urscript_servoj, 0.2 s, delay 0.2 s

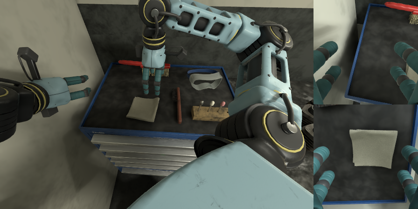R joints 106 72 -83 123 -76 106 104, 381 -279 165, 4 -3 -100, -63 78 -5, 89, tips 18 -53 131, 19 53 131, -19 53 131, -19 -53 131. L joints 156 12 -136 124 48 -22 -155, 489 -47 207, 69 -48 -54, -57 -82 0, 69, tips 19 43 131, 19 -43 131, -19 -43 131, -19 43 131. Torso joints 732. Camera 110 -52 467, 47 -41 -78, -66 -75 0
servoj([1.8475, 1.2576, -1.4402, 2.1525, -1.3343, 1.8495, 1.8169]) # right
rq_move(51) # right
set_thumb([0.018, -0.053, 0.131]) # right
set_index([0.019, 0.053, 0.131]) # right
set_middle([-0.019, 0.053, 0.131]) # right
set_ring([-0.019, -0.053, 0.131]) # right
servoj([2.7188, 0.2048, -2.3761, 2.1578, 0.8311, -0.3881, -2.7028]) # left
rq_move(97) # left
set_thumb([0.019, 0.043, 0.131]) # left
set_index([0.019, -0.043, 0.131]) # left
set_middle([-0.019, -0.043, 0.131]) # left
set_ring([-0.019, 0.043, 0.131]) # left
set_torso([0.732])

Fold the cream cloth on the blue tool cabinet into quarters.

servoj([1.8456, 1.2945, -1.4262, 2.0965, -1.2965, 1.8760, 1.7421]) # right
rq_move(50) # right
set_index([0.019, 0.054, 0.131]) # right
set_ring([-0.019, -0.054, 0.131]) # right
servoj([2.7197, 0.2043, -2.3767, 2.1580, 0.8323, -0.3880, -2.7030]) # left
rq_move(96) # left
